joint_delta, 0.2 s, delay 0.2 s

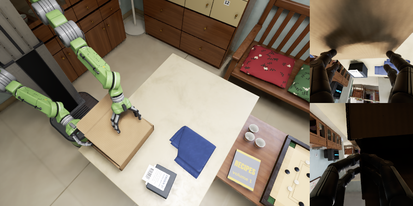R joints -12 3 -2 80 134 20 132, 653 -124 120, 93 0 -37, 1 100 4, 0, tips 18 -8 146, 18 6 146, -18 8 146, -18 -7 146. L joints -9 38 26 18 28 -68 -78, 741 60 155, 38 -20 -90, 24 96 -12, 112, tips 18 64 147, 18 -64 147, -18 -64 147, -18 64 147. Torso joints 827. Base. Camera 1103 -145 995, -33 39 -86, 79 61 -2

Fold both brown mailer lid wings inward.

R503477512521538506446503t500497500i500503500m500503500r500497500 L500498502501500499501500t500499500i500500500m500500500r500500500 B500500500
